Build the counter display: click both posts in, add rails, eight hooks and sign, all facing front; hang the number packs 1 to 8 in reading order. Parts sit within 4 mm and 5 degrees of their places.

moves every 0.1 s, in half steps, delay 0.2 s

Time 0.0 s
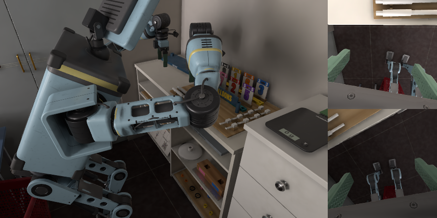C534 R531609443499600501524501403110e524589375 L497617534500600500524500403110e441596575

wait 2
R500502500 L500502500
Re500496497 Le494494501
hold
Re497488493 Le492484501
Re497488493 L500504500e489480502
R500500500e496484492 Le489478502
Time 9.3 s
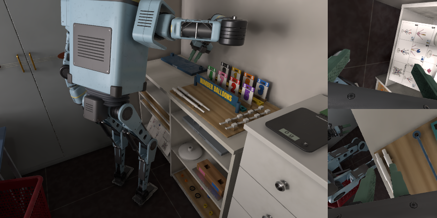C534 R538619551458589519590537524026e566560467 L388757595547580536574441534110e348637568

hold
hold
hold
hold
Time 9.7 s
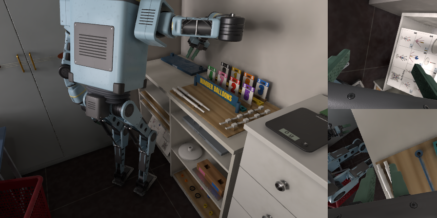C534 R537619558457589518589537527026e567559472 L385757597546580538573441536110e346637569

hold
hold
hold
hold
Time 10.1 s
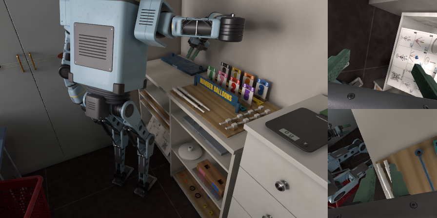C534 R537619557457588519589537527026e567559472 L385757597546580538573441536110e346637569

E490500
E469500
E438501
E406501
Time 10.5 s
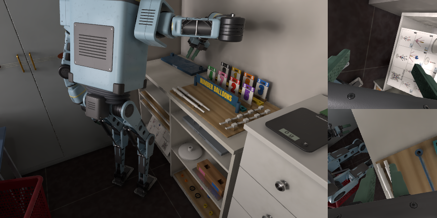C534 R537619557457588519589537527026e567559472 L385757597546580538573441536110e346637569

E379502
E360502
E351502
E352501
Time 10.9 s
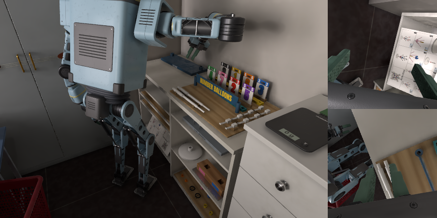C534 R537619557457588519589537527026e567559472 L385757597546580538573441536110e346637569

E364501
E386501
E417501
E451501
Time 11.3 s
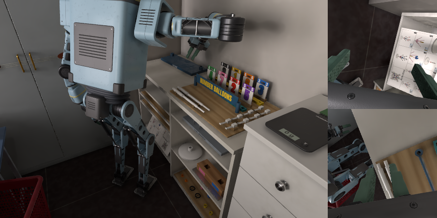C534 R537619557457588519589537527026e567559472 L385757597546580538573441536110e346637569

hold
hold
hold
hold
